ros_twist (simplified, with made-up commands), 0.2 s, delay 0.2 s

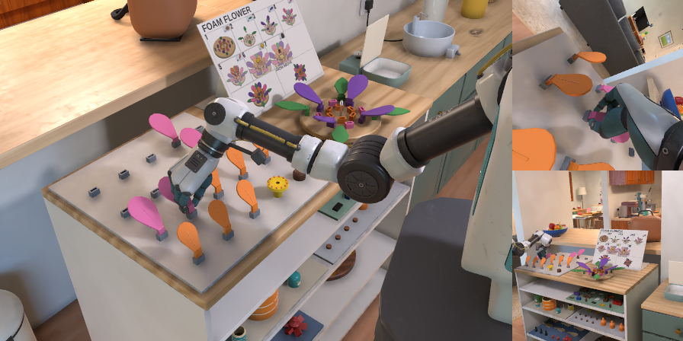R 615 -178 40, 27 -7 -96, 26 97 0, 5, tips 15 32 124, 16 60 125, 7 44 65, -10 41 58, -21 40 53. Base. Camera 109 551 774, 34 -73 -59, -91 -41 -2

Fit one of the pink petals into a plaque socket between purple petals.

twist: {linear: {x: 0.000, y: -0.001, z: 0.043}, angular: {x: 0.00, y: 0.00, z: 0.00}}
gripper: {position: 0.000}
thumb: {thumb_x: 0.000, thumb_y: 0.000, thumb_z: 0.000}
index: {index_x: 0.000, index_y: 0.000, index_z: 0.000}
middle: {middle_x: 0.000, middle_y: 0.005, middle_z: -0.002}
ring: {ring_x: -0.005, ring_y: 0.004, ring_z: -0.004}
little: {little_x: 0.000, little_y: 0.000, little_z: 0.000}
cmd_vel: {linear: {x: 0.000, y: 0.000}, angular: {z: 0.00}}
